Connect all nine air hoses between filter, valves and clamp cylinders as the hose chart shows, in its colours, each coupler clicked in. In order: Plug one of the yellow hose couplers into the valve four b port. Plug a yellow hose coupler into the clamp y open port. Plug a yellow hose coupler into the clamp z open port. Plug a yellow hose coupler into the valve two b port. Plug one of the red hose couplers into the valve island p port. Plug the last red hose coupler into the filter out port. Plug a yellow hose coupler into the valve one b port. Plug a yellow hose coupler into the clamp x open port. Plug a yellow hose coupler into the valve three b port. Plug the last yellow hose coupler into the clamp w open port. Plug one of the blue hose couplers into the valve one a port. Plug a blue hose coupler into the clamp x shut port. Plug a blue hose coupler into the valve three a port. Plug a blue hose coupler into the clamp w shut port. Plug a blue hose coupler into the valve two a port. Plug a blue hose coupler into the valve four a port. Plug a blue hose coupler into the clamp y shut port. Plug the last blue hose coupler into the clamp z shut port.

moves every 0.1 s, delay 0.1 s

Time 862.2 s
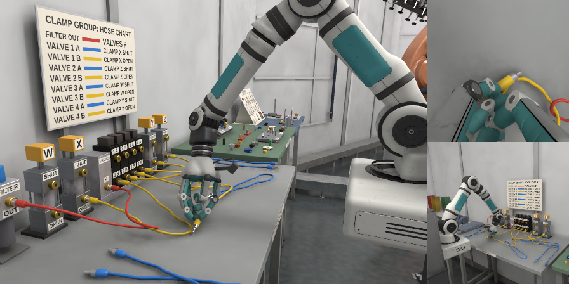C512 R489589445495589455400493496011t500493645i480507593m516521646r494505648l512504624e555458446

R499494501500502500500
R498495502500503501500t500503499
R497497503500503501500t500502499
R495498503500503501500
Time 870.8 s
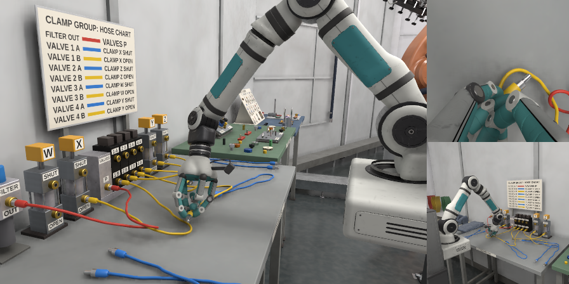C512 R486590446491589455401490499010t500499642i480507593m515523647r497510651l512504624e554458447

Rt500497499m500494499
R501497499
R500494498
R498490495499502501500t500507495m499502499
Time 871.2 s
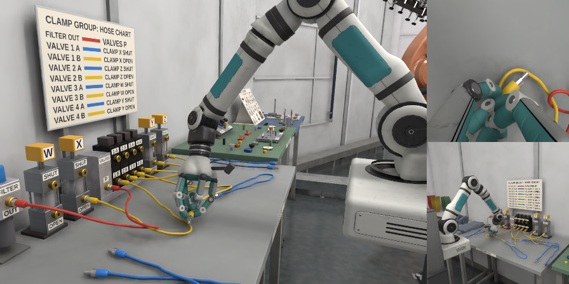C512 R486589446491589455401490499009t500495642i480507593m516519647r498507650l513504624e554458446

R497487493497503501500t500511492m499505499r504495497
R496484491497503501500t500512491m499507500r505495497
R494482490497503502500t500512490m499506500
R494482488496505502500t500512490m500502501
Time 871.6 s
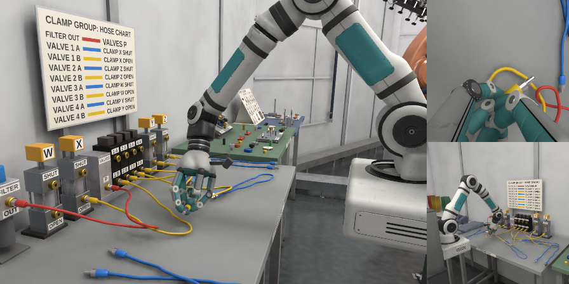C512 R483583442488587452401488504009t500499639i480507593m515525646r499508650l513504624e557455444

R493483488497507502500t500508495m501497501r505494497
R493484488498507502500t500501501
R492484488497508502500t500498503m501494500
R492485487497509502500t500497503m501492498
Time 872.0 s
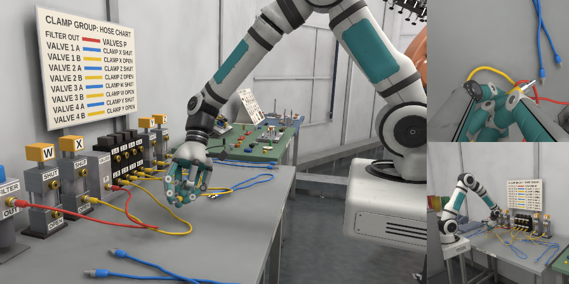C512 R479576436480585451402486514011t500499640i480507593m516524647r499510651l513504624e561452441

R492485487498510502500t500498503m500494499
R492485487498510502500t500498503m500499500l498502502
R492485487498510502500t500498502m499502500l497503502
R491485488499510502500m499503500l496504503
